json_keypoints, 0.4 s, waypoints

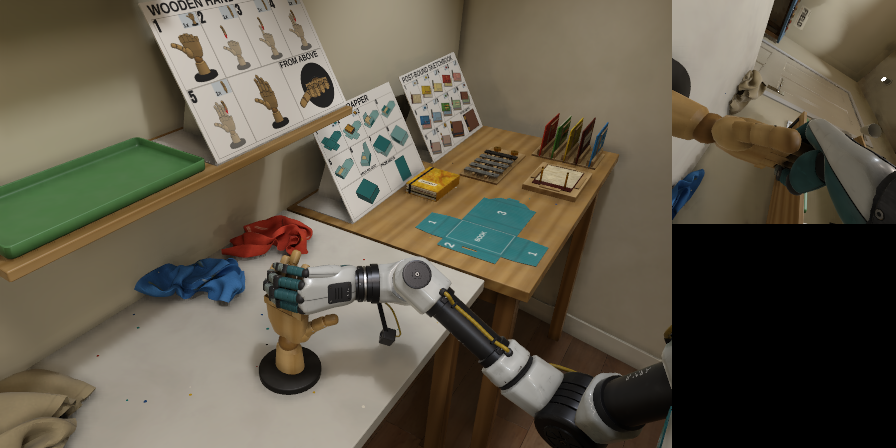R 653 -201 185, 99 3 -13, -1 99 16, 8, tips 14 37 123, 22 59 124, 3 61 125, -12 58 121, -28 58 109. Base. Camera 112 369 761, 51 -70 -50, -81 -59 0
{"arm": {"points": [534.3, -205.1, 201.5, 653.3, -215.4, 183.2, 653.1, -187.6, 187.7], "thumb": [13.9, 36.9, 122.7], "index": [21.6, 58.8, 124.4], "middle": [3.4, 61.3, 125.3], "ring": [-12.5, 57.7, 121.5], "little": [-28.0, 58.2, 109.2]}, "base": [0.0, 0.0, 0.000]}

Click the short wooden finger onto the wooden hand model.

{"arm": {"points": [536.0, -205.3, 206.5, 654.8, -211.4, 188.3, 654.7, -191.7, 191.5], "thumb": [17.7, 40.9, 121.6], "index": [21.3, 56.5, 124.0], "middle": [3.4, 60.3, 125.3], "ring": [-12.3, 56.1, 120.8], "little": [-27.5, 57.0, 108.7]}, "base": [-0.1, 0.0, 0.000]}
